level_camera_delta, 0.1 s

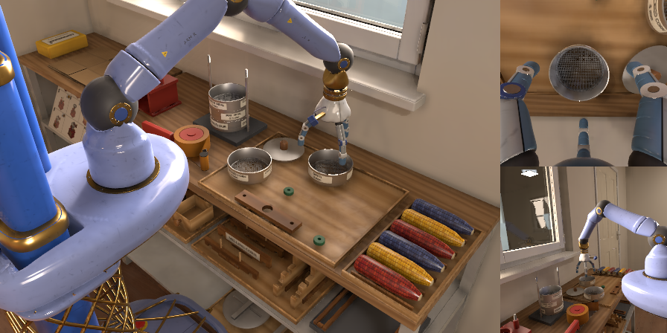R 205 744 1110, -1 100 0, -30 0 95, 140, tips 0 -79 147, 67 38 147, -67 39 147. Base. Camera 1591, -1 59 81, 100 2 0

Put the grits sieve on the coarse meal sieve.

R506521494500500499501t500499500i500500501m499500500 B500500500
